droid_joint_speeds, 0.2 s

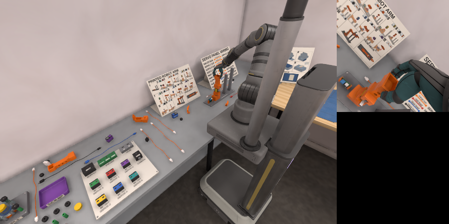R joints 82 24 44 111 19 25 -60, 435 -247 211, -2 -1 -100, 100 0 -2, 36, tips 13 15 104, 20 63 105, 5 63 105. Torso joints 586. Base. Camera -232 697 785, 65 -43 -62, -62 -78 -11

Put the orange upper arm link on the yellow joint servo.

[0.02, 0.03, 0.01, -0.02, 0.01, 0.01, -0.02, 0.74, -0.008, 0.000, 0.000, 0.000, 0.000, 0.000, 0.000, 0.000, 0.000, 0.000, 0.000, 0.000, 0.00]
